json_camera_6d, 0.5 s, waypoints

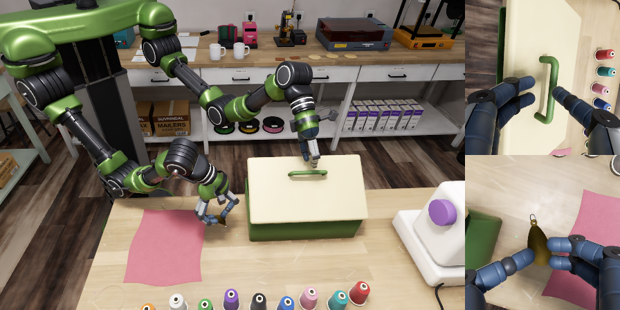R -41 190 808, 11 91 41, -89 27 -36, 13, tips 0 -17 128, 12 13 130, -12 14 130. L 225 10 786, 26 82 51, 5 52 -85, 20, tips 0 20 146, 12 -18 147, -12 -16 146. Camera 775, 0 -76 -65
{"right": {"position": [-0.041, 0.190, 0.808], "rotation": [0.435, 0.327, -0.839, -0.894, 0.266, -0.360], "gripper": 0.013, "thumb": [0.000, -0.017, 0.128], "index": [0.012, 0.013, 0.130], "middle": [-0.012, 0.014, 0.130]}, "left": {"position": [0.225, 0.010, 0.786], "rotation": [0.963, -0.254, -0.092, 0.055, 0.518, -0.854], "gripper": 0.020, "thumb": [0.000, 0.020, 0.146], "index": [0.012, -0.018, 0.147], "middle": [-0.012, -0.016, 0.146]}}

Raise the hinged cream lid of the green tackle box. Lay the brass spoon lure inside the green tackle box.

{"right": {"position": [-0.024, 0.162, 0.820], "rotation": [0.693, 0.034, -0.720, -0.679, 0.366, -0.636], "gripper": 0.010, "thumb": [0.000, -0.015, 0.128], "index": [0.012, 0.012, 0.129], "middle": [-0.012, 0.012, 0.129]}, "left": {"position": [0.230, -0.022, 0.819], "rotation": [0.958, -0.287, 0.001, 0.042, 0.136, -0.990], "gripper": 0.060, "thumb": [0.000, 0.039, 0.145], "index": [0.012, -0.037, 0.147], "middle": [-0.012, -0.038, 0.146]}}
